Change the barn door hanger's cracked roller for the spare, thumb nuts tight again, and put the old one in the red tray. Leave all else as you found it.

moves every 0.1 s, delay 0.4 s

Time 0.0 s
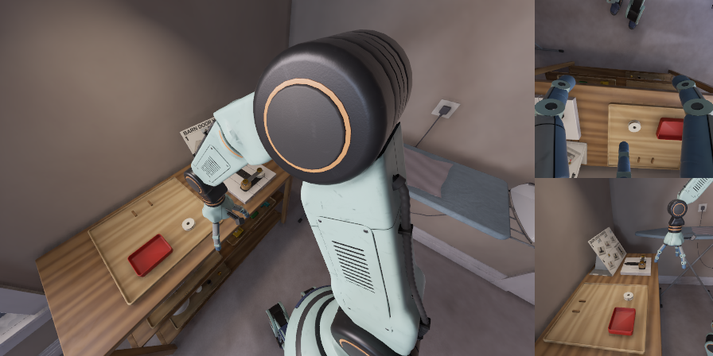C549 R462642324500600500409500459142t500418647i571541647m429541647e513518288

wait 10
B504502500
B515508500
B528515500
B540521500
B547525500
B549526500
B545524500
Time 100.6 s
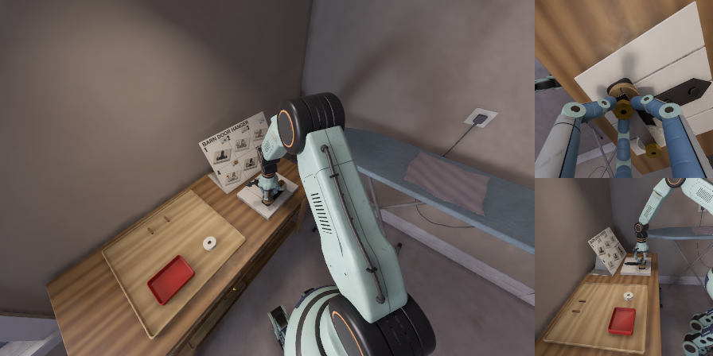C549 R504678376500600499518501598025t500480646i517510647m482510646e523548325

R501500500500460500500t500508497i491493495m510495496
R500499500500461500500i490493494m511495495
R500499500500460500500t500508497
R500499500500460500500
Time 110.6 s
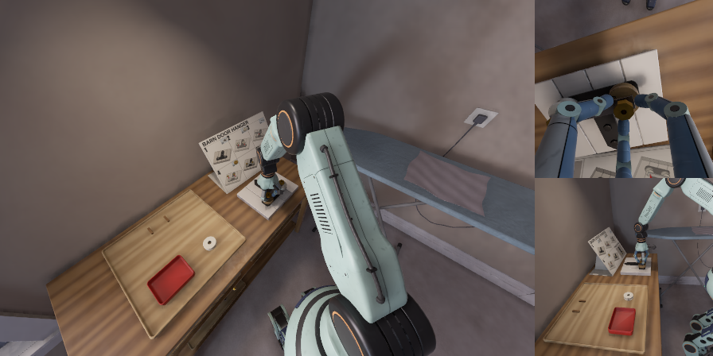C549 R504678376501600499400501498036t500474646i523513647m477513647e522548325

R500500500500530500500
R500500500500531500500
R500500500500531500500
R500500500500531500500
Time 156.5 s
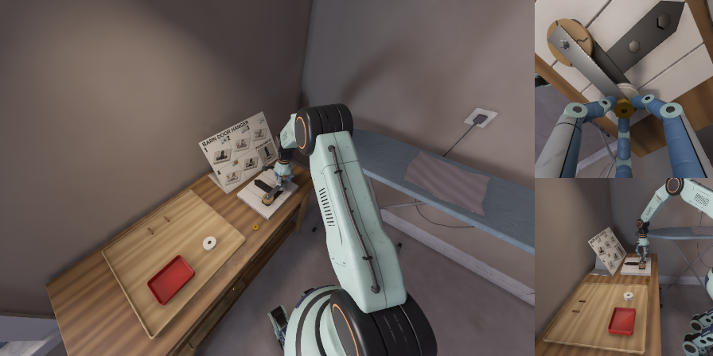C549 R522678397500600500534500594026t500480647i518511647m481511647e533557334

Rm510494495
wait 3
R500500500500496500500
R500500500500482500500
R500500500500468500500
R500500500500461500500
R500500500500460500500i491494496m511494495
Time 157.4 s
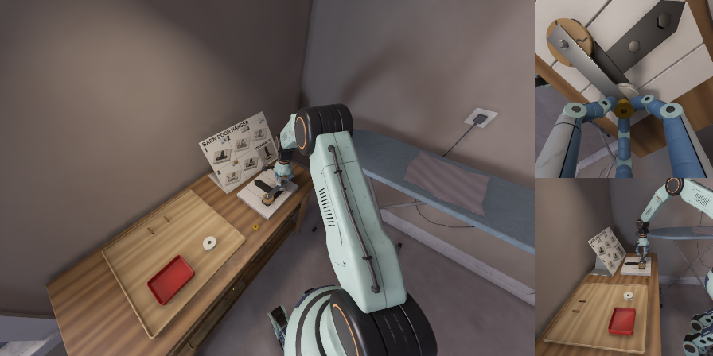C549 R522678397500600500533500594024t500481646i517510646m483510647e533557334

R500500500500460500500t500510496i490493495m513493494
R500500500500460500500t500511495i489492494m514493493
R500499500499460500500i488491494m515492493
R500499500499460500500
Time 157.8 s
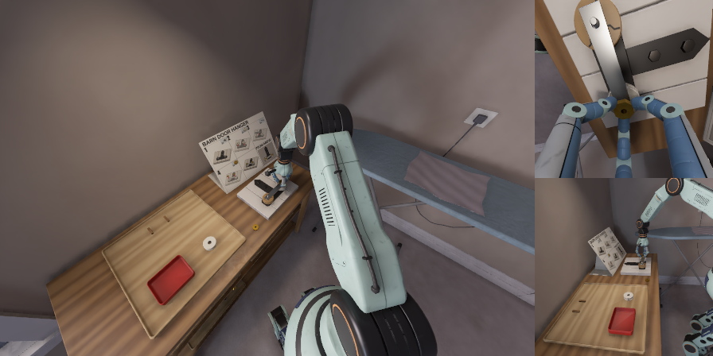C549 R522678397500600500486500599024t500481646i517511646m483510647e533558334

R500500500500460500500m514492493
R500500500500460500500
R500499500500460500500
R500500500500460500500
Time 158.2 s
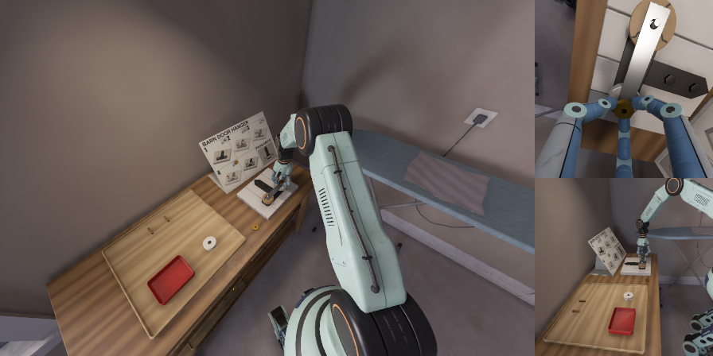C549 R522678397500600499433501574024t500481646i517510646m483510646e533558334

R500500500500460500500
R500499500500460500500
R500500500500460500500
R500500500500460500500
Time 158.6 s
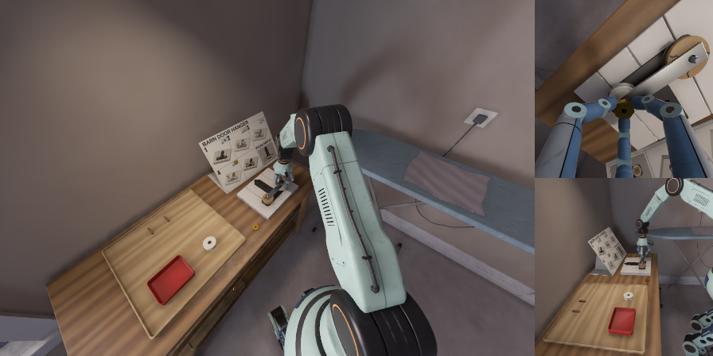C549 R522678397500600499403500524024t500481646i517510646m483510646e533558334

R500499500500460500500
R500500500500460500500
R500500500500460500500
R500499500500460500500
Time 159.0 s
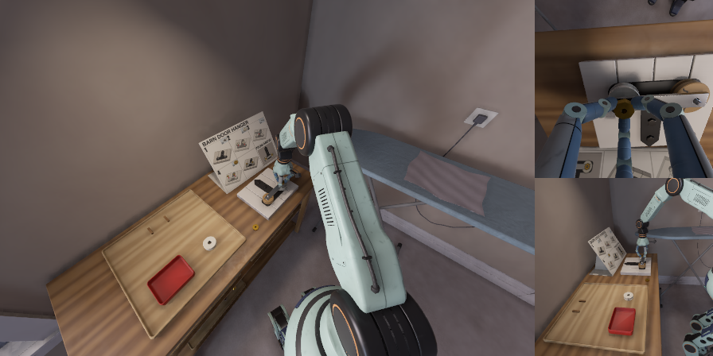C549 R522678397501600499404500472024t500481646i517510646m483510646e533558334

R500500500500465500500
R500500500500479500500
Rt500509496i489493494m511493494
Rt500508497i492494496m509494496
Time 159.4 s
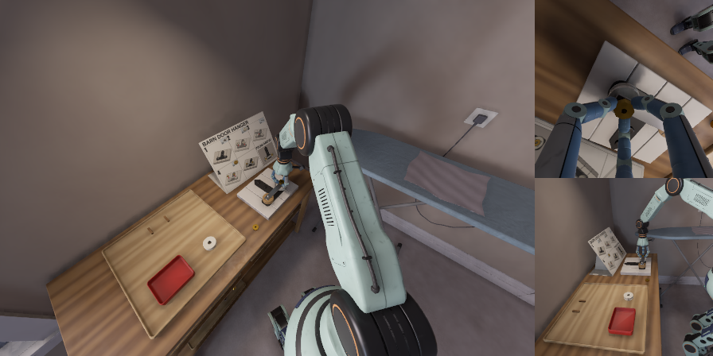C549 R522678397501600500443500418024t500481646i517510646m483510646e532558334

hold
R500500500500500500500
Rm510494495
hold
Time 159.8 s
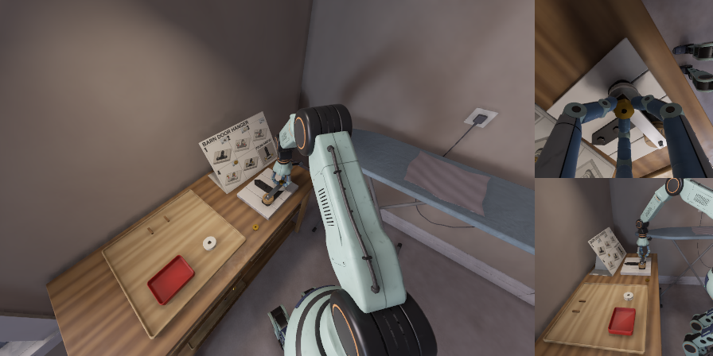C549 R521678397501600500466500406024t500481646i517510646m483511647e532558334

R500499500
hold
R500499500
R500498500t500509496i490493495m511493495
Rt500508497i491494496m510494496
R500500500t500510496i490493494m512493494
Ri489493494
hold
hold
hold
hold
Rt500508497i492494496m510494496
hold
hold
Ri491495496m510494495
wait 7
R500500500t500505498i494496498m506496497
Rt500501499i499499499m502499499
Rt500498500i501501500m499501500
Rt500496500i503502500m497502500
Rt500494500i505503500m495503500
Rm495502500
Ri502501500m497501500
hold
hold
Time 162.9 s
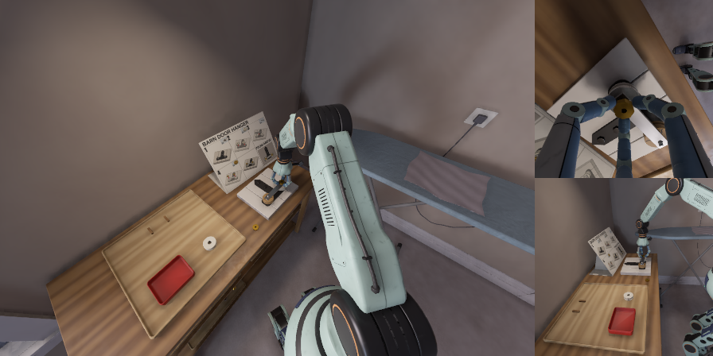C549 R521678397501600500466500406029t500477647i520512646m481512647e532558333

Rt500501500
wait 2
R500500500500504500500
R500500500500515500500
R500500500500526500500
R500500500500531500500
R500500500500531500500
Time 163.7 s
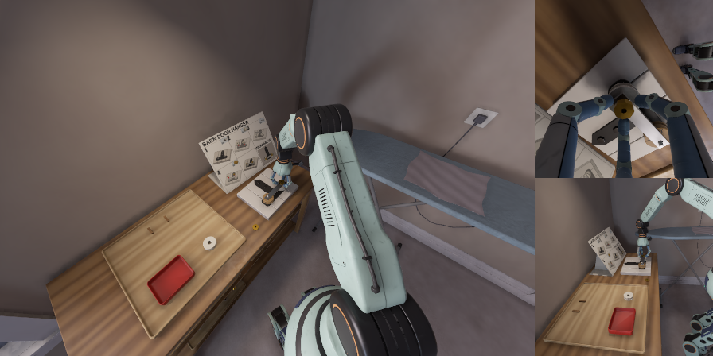C549 R521678397501600500466500406036t500474647i522513646m477513647e532558333

R500500500500531500500
R500500500500531500500
R501500500500531500500
R501500500500531500500
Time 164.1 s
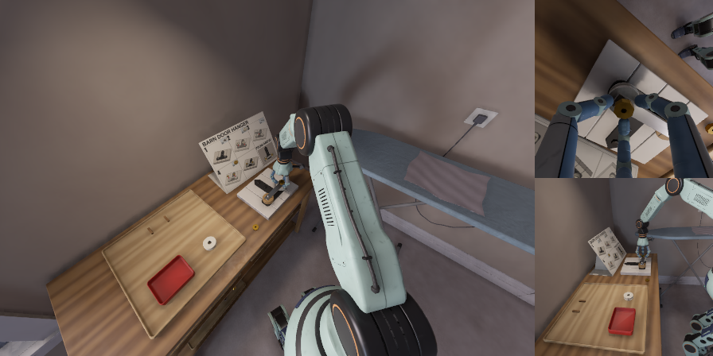C549 R521678397501600500438500422036t500474647i522513646m477513647e532558334

R500500500500530500500
R500500500500530499500
R500500500500531499500
R500500500500531500500
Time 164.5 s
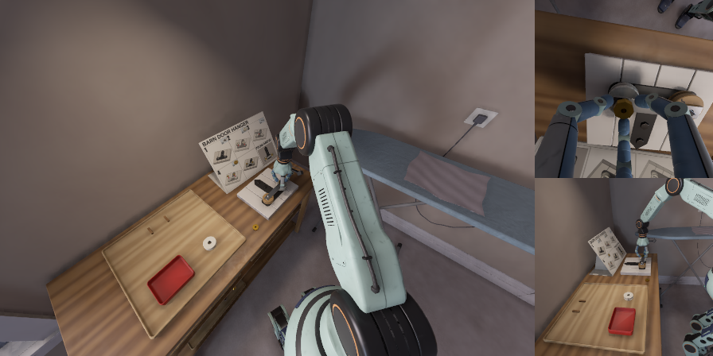C549 R522678397500600500409500459036t500474647i522513646m477513647e533558334

R500500500500531500500
R500500500500530500500
R499500500500531500500
R500500500500531500500
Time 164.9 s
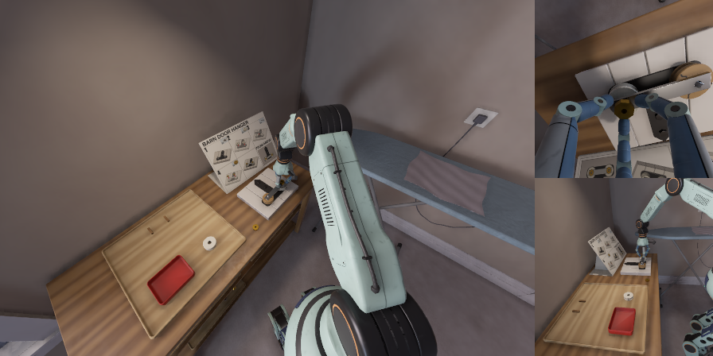C549 R522678397501600499400501503036t500474647i522513646m477513647e532558334

R500500500500531500500
R500500500500530500500
R500500500500530500500
R500500500500531500500
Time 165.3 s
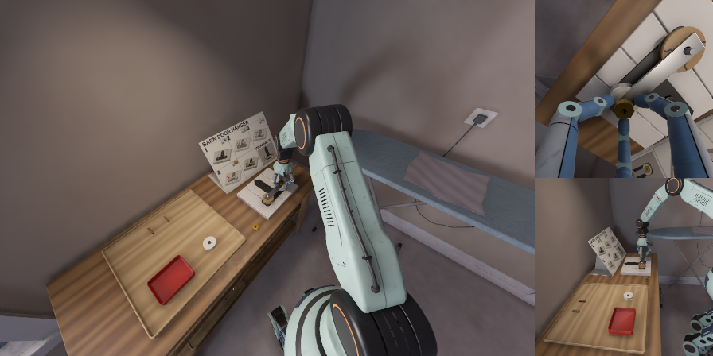C549 R522678397501600499412501548036t500474647i522513646m477513647e533558334

R500500500500531500500
R500500500500531500500
R501500500501531500500
R501500500501531500500
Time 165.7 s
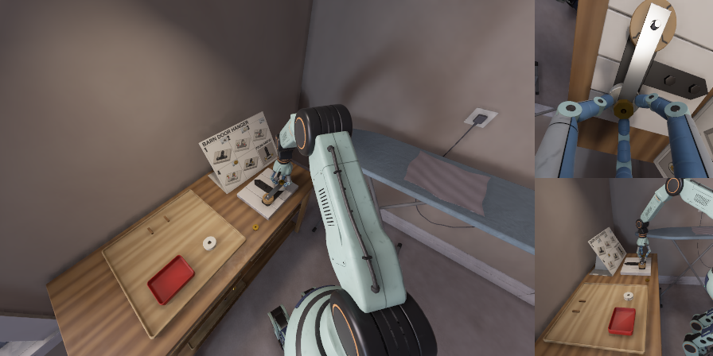C549 R522678397500600499442501582036t500474647i522513646m477513647e533558334

R500500500500531500500
R499500501500531500500
R500500500500527500500
R500500500500515500500
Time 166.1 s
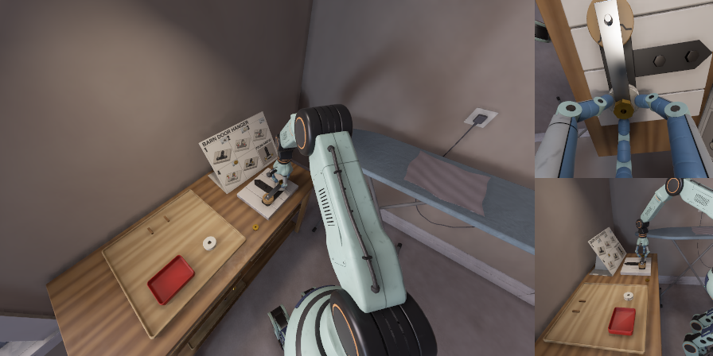C549 R522678397500600499486501599036t500474647i522513646m477513647e533558334

hold
R500500500
R500500500500500500500
hold
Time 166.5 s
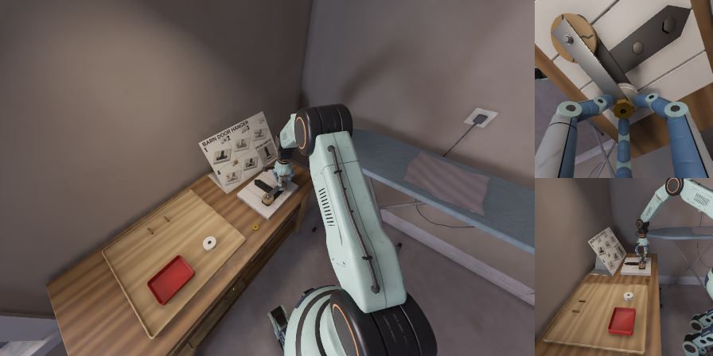C549 R522678397500600500530500595036t500474647i522513646m477513647e533557334

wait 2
Rt500505500i496497500m505497500
hold
Rt500505500m505497500
Rt500505500i496498500m505497500
Rt500501499i496498500m501499499
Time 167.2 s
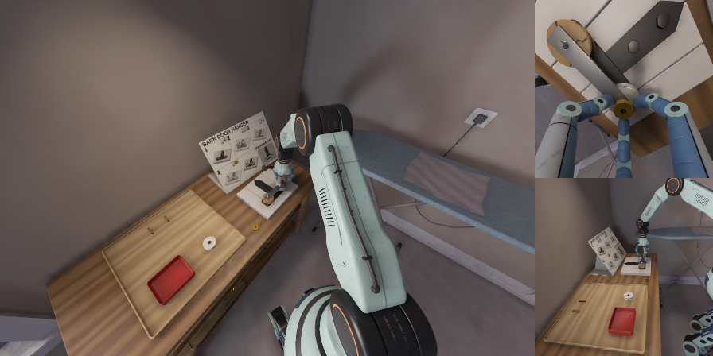C549 R522678397500600500534500594036t500474647i522513646m477513647e533558334

Rt500500499i496498500
Rt500505498i496498498m506496497
Rt500509497i491495495m512493495
R501500499t500510497i491495495
hold
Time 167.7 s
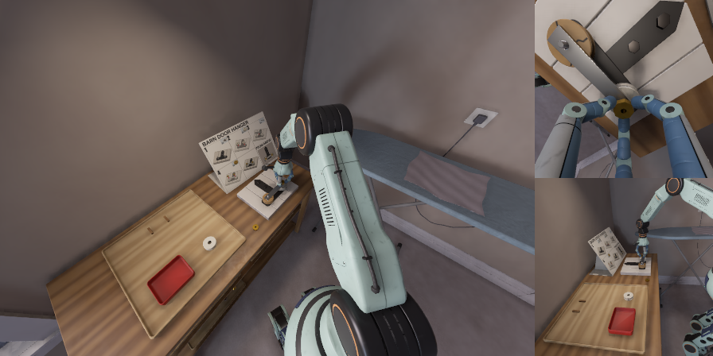C549 R522678397500600500534500594026t500479647i518510647m482511647e533558334

Rm511493495
R500500500
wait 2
R500500500500495500500
R500500500500480500500
R500500500500466500500
R500500500500461500500
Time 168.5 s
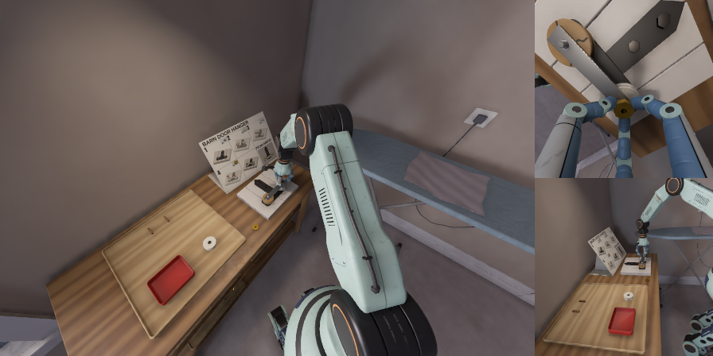C549 R522678397500600500534500594024t500480647i517510646m483511647e533557334

R500500500500460500500t500509496i490493495m512493494
R500500500500461500500t500511495i489492494m513492493
R500500500500460500500t500512495i488492493m515491492
R500500500500460500500i487492493
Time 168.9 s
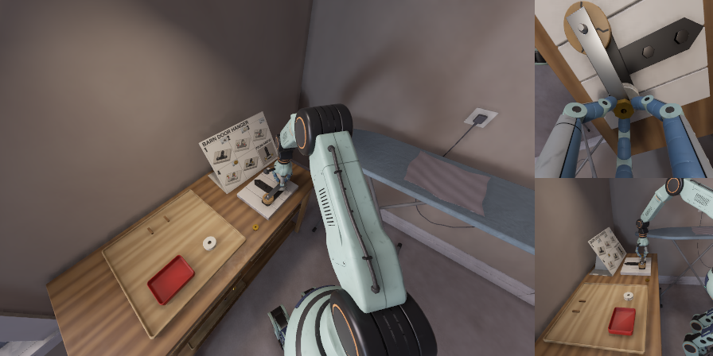C549 R522678397500600500499500600024t500480647i517511646m483510647e533558334

R500500500500460500500
R500500500500460500500
R500500500500460500500
R500500500500460500500
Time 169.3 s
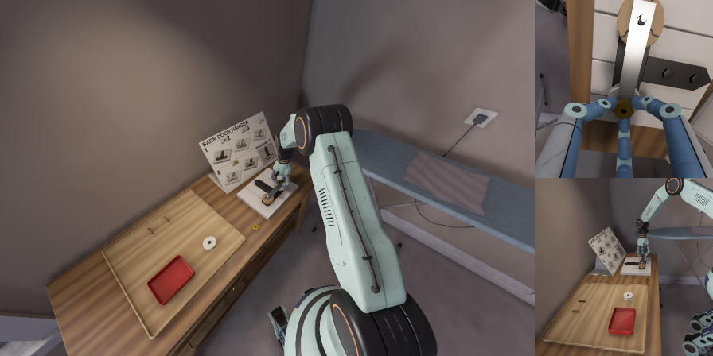C549 R522678397500600500444500583023t500481647i517510646m483511647e533558334

R500500500500460500500
R500500500500460500500
R500500500499460500500
R500500500499461500500
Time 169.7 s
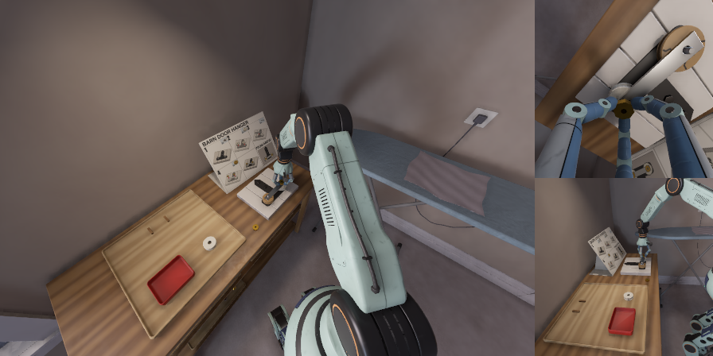C549 R522678397500600500407500536023t500481647i516511646m483511647e533558334

R500500500500461500500
R500500500500460500500i488491493
R500500500500460500500
R500500500500460500500
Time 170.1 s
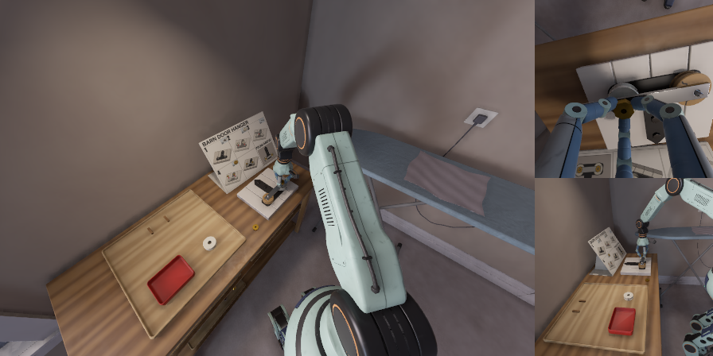C549 R522678397501600499403500477023t500481647i516511646m483511647e533558334

R500500500500460500500
R500500500500465500500
R500500500500479500500
Rt500509496i491493495m512493494
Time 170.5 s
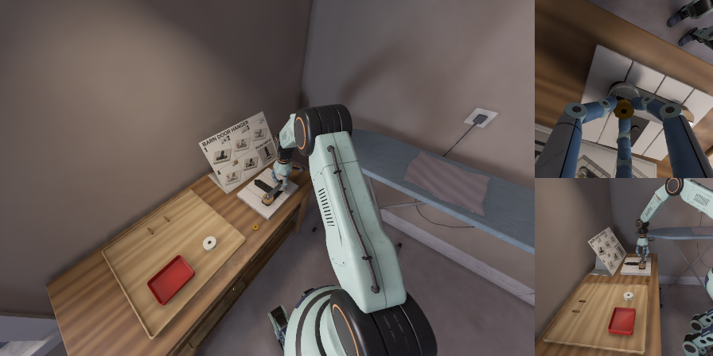C549 R522678397501600500432500427023t500481647i517510646m483511647e532558334

Rt500508497i492493496m511494495
hold
R500500500500500500500
Rm511493495
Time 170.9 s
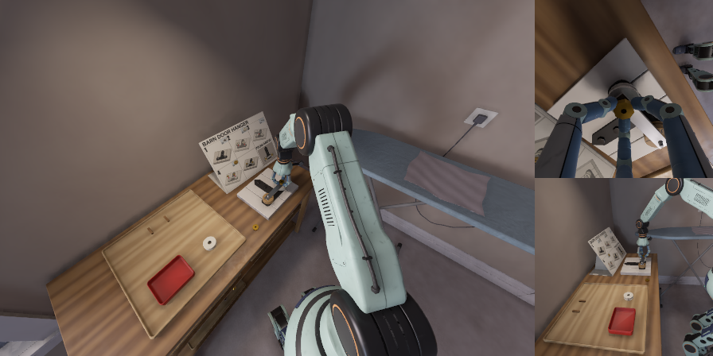C549 R522678397501600500467500406023t500481647i517510646m483511647e532557333

R500499500
hold
R500499500
hold
R500498500
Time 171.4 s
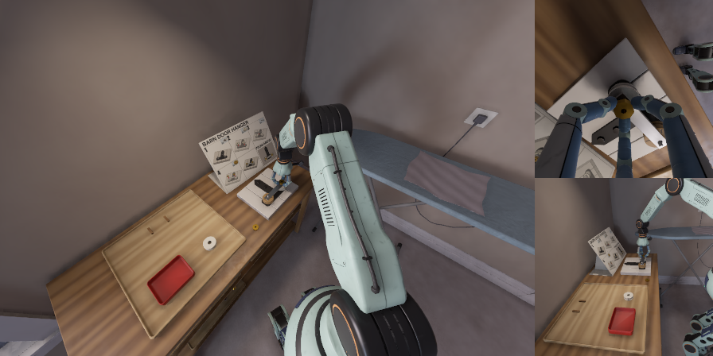C549 R522678397501600500467500406024t500480647i517510646m483511647e532557333

R500500500t500510495i489493494m513492493
hold
hold
Rt500510496
hold
hold
Rt500508497i492494496m510493495
hold
hold
Ri491495496
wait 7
R500500500t500505498i495497497m506496497
Rt500501500i499499500m501499500
Rt500498500i501501500m499501500
Rt500496500i503502500m497502500
Rt500494500i505503500m495503500
Rm495502500
Rt500498500i503501500
Ri501500500
Rm500499500
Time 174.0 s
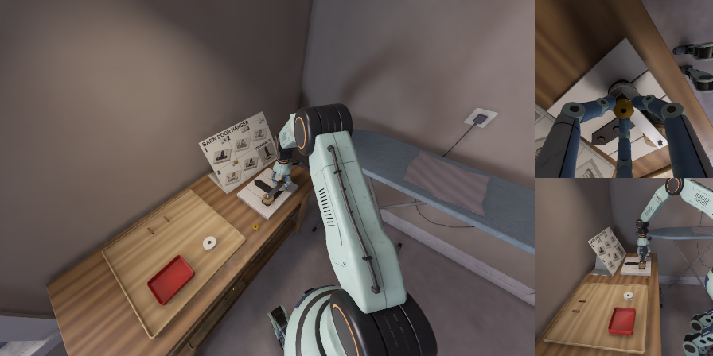C549 R521678397501600500467500406029t500477647i519512646m481512647e532557333

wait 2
R500500500500505500500
R500500500500517500500
R500500500500526500500
R500500500500530500500
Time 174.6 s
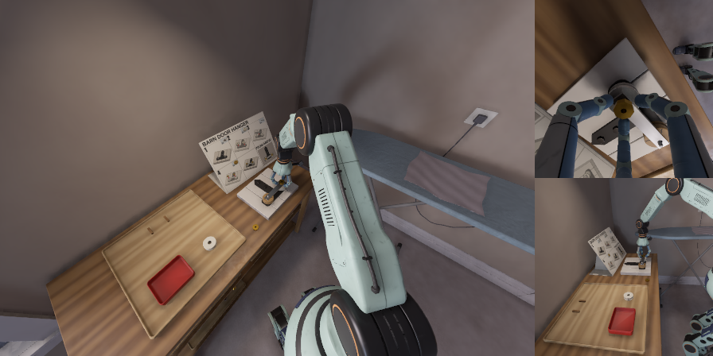C549 R521678397501600500467500406037t500474647i523513647m477513647e532557333

R500500500500531500500
R500500500500531500500
R501500500500531500500
R501500500500531500500
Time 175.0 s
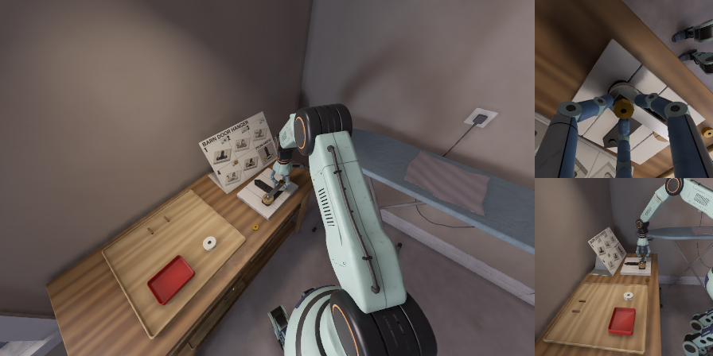C549 R521678397501600500447500415036t500474647i523513647m478513647e532557333

R500500500500531500500
R500500500500531500500
R500500500500531500500
R500500500500531500500
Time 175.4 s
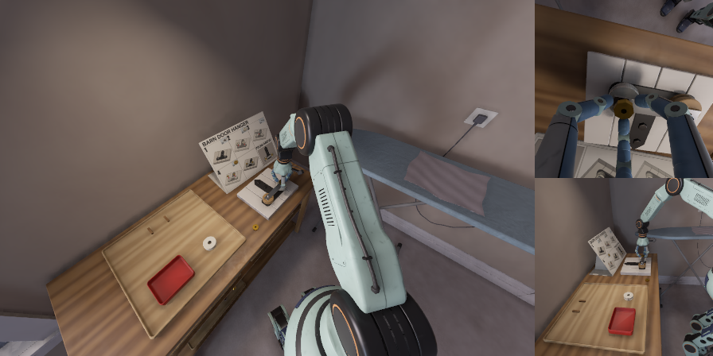C549 R522678397501600500412500453036t500474647i523513647m478513647e533557333

R500500500500531499500
R500500500500531499500
R500500500500531500500
R500500500500530500500
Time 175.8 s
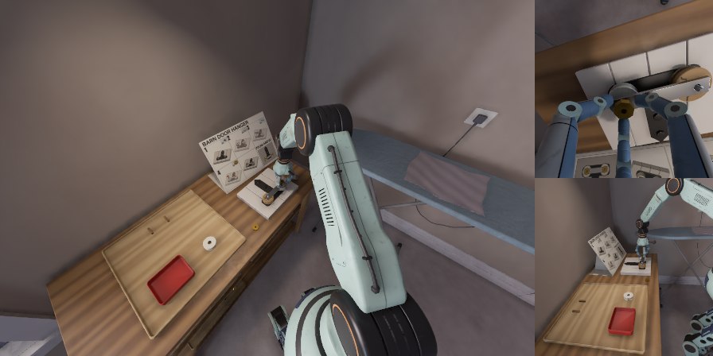C549 R522678397500600499400500498036t500474647i523513647m478513647e533557333

R500500500500530500500
R500500500500531500500
R500500500500531500500
R500500500500531500500
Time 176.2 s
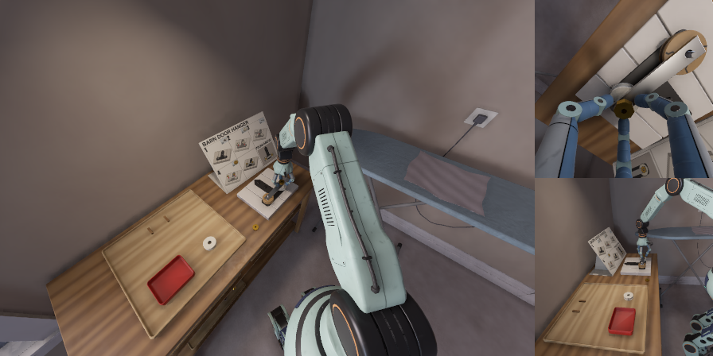C549 R522678397501600499410501543036t500474647i523513647m478513647e533558334

R500500501500531500500
R500500501500531500500
R500500500500531500500
R500500500501531500500
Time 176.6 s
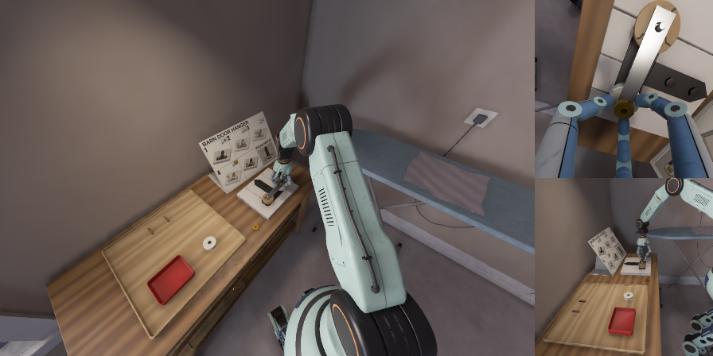C549 R522678397501600499439501579036t500474647i523513647m478513647e533558334

R500500500501531500500
R500500499500530500500
R500500499500531500500
R500500500500526500500
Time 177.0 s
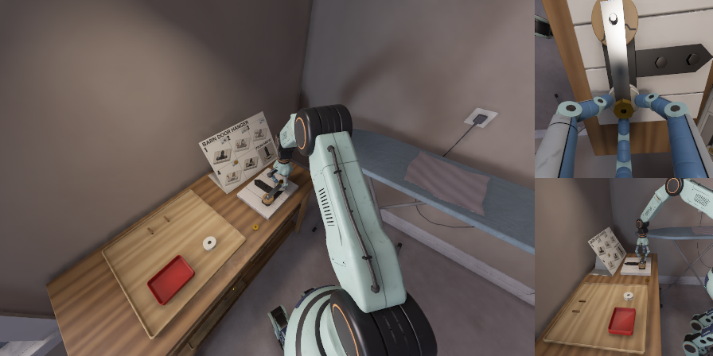C549 R522678397500600499481501598036t500474647i523513647m478513647e533558334

R500500500500514500500
hold
hold
hold
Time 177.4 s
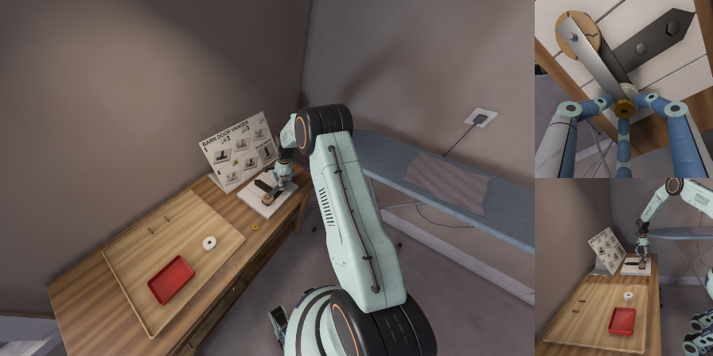C549 R522678397500600499526501596036t500474647i523513647m478513647e533557333

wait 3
Rt500506500i496498500m505497500
hold
Rt500506500i496497500m505497500
Rt500506500i496497500m506497500
Rt500501499i496497500m501499499
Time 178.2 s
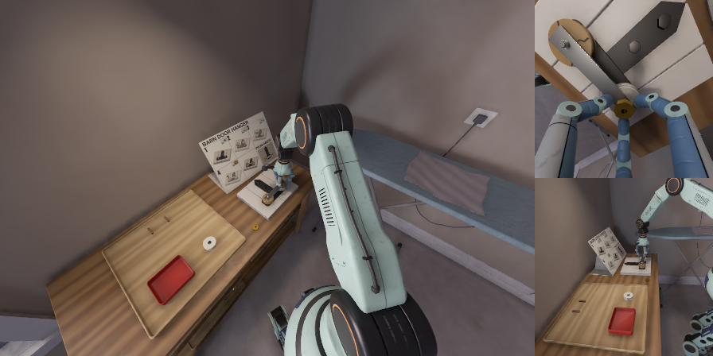C549 R522678397500600499533501594036t500474647i523513647m478513647e533557333

Rt500503499i497498499m505497498
Rt500507497i492496496m510494495
Rt500510496i490494494m512493494
Rt500509496
hold
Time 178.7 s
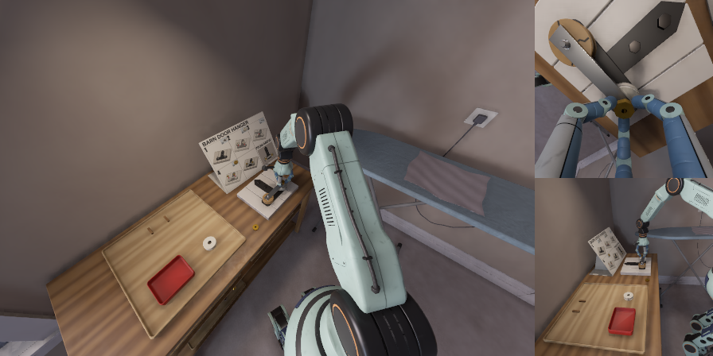C549 R522678397500600499533501594026t500480647i519511647m481511648e533557334

Ri491495496
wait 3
R500500501500494500500
R500500501500479500500
R500499500500466500500
R501499500500461500500
R501500500500460500500t500510496i490493495m513494494
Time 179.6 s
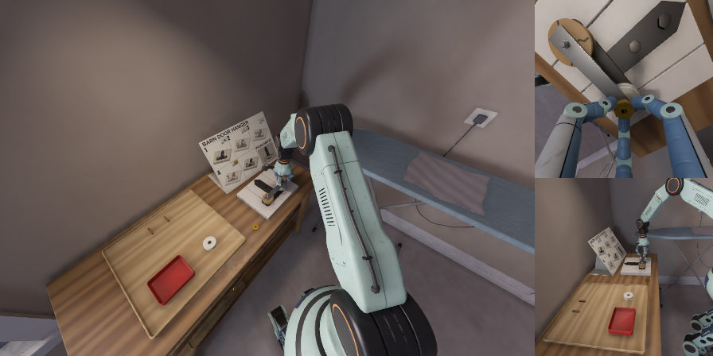C549 R522678397500600499532501595024t500481647i518511646m483510647e533557334

R500500500500460500500t500511495i489492494m514493493
R500500500500460500500t500512494i487491493m515492492
R500499500499460500500
R500499500499460500500t500511495
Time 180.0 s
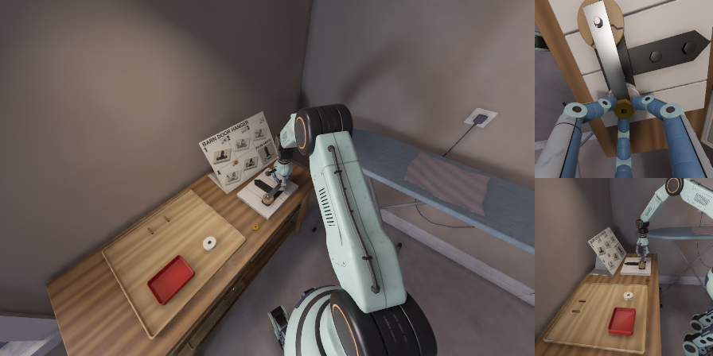C549 R522678397500600499483501599024t500481647i517511646m483510647e533558333

R500499500500460500500
R500499500500461500500
R500499500500460500500
R500499500500460500500
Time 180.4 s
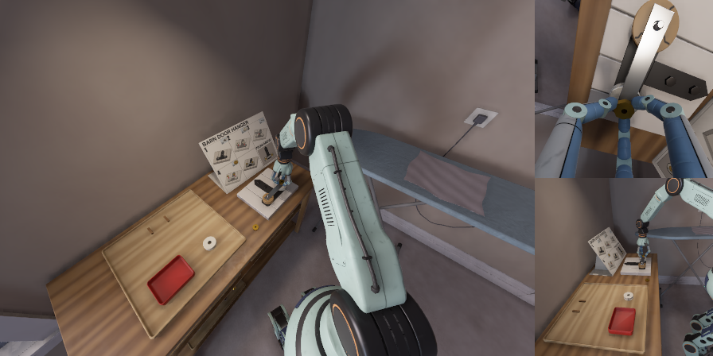C549 R522678397501600499430501572024t500481646i517511646m483510647e533558334

R500499500500460500500
R500499500500460500500
R500499500500460500500
R500499500500461500500
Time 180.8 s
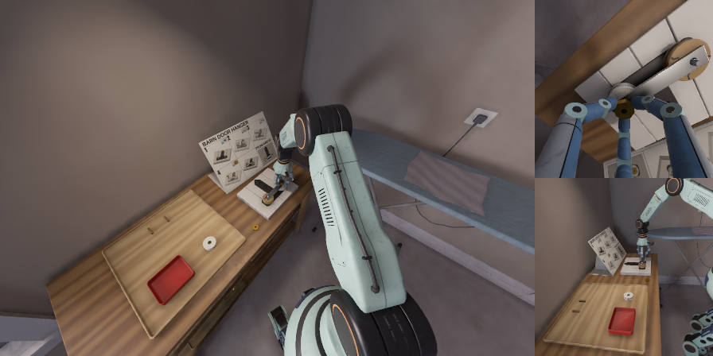C549 R522678397501600499402501520024t500481646i517511646m483510647e533558334

R500499500500460500500
R500499500500460500500
R500499500499460500500
R500499500499460500500
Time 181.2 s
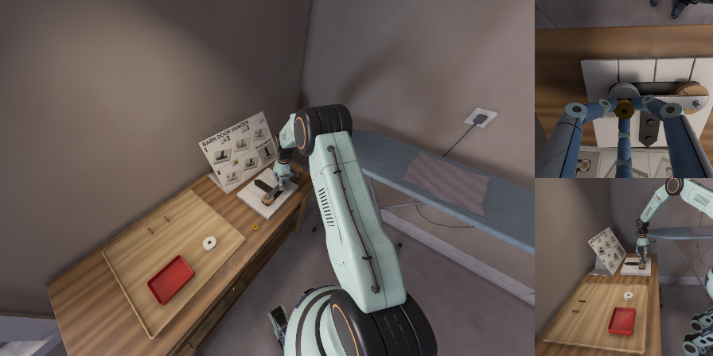C549 R522678397501600500408501462024t500481646i517511646m483510647e532558333

R500499500500466500500
R500499500500482500500
Rt500508497i491493495m511493495
Rm510494495
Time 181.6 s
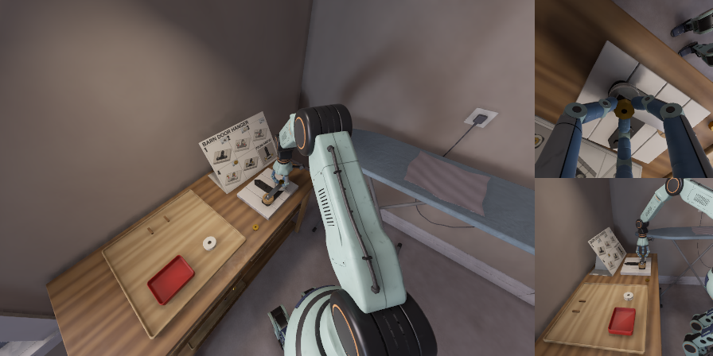C549 R522678398501600500445500416024t500481646i517511646m483510647e532558333

hold
R500500500500500500500t500509496i490493495m512493494
Rt500510496i488492494m513492494
R500499500i489492494m512492494
Rt500508497i491493496m510494495
Ri491493495m511493494
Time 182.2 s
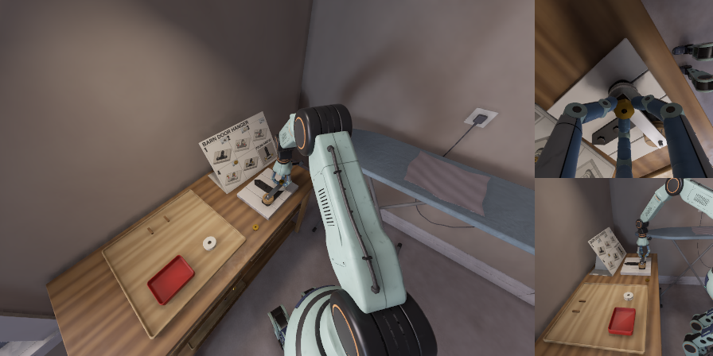C549 R521678397501600500467500406024t500481647i518510646m483510647e532558333

R500498500t500510496i489492494m512492494
Rt500511495i488491493m514492493
R500500500t500512495i487491493m514491493
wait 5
Rt500510496i489492494m512493494
hold
hold
Rt500508497i491495496m510493495
hold
hold
Rt500508496
hold
hold
hold
hold
R500500500t500505499i495497498m506496498
Rt500501500i499500500m501500500
Rt500498500i502501500m498501500
Rt500496500i503502500m497502500
Rt500494499i505502499m495503499
Ri504502500
Rt500497500i502501500m497501500
Rm499500500
hold
